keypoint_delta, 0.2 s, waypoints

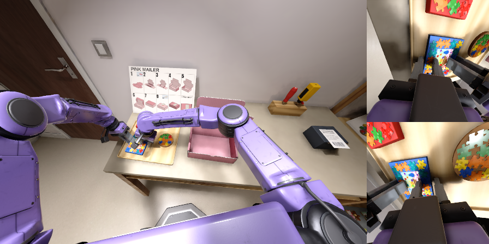R -210 597 347, -27 96 5, 94 27 -20, 34. L -299 596 366, 37 93 -8, 91 -38 -19, 25. Base. Camera 621, 0 77 64, 100 0 0

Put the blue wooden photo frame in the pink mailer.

R496498500 L503499501 B500500499
